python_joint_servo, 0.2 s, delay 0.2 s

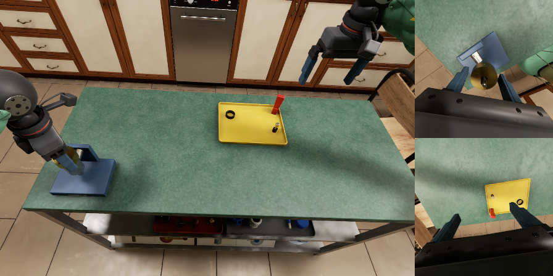R joints 92 40 -65 105 -81 115 -113, 722 -159 280, 0 0 -100, 0 100 0, 110. L joints 99 82 -87 120 97 -99 168, 595 500 134, 0 -1 -100, -76 -65 1, 66. Torso joints 450. Camera 301 181 619, 58 -7 -81, -5 -100 5
right.servo_j([1.612, 0.691, -1.127, 1.826, -1.416, 2.013, -1.966])
right.gripper.move(0.110)
left.servo_j([1.736, 1.437, -1.525, 2.090, 1.695, -1.732, 2.939])
left.gripper.move(0.066)
torso.move(0.450)

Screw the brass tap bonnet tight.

left.gripper.move(0.062)
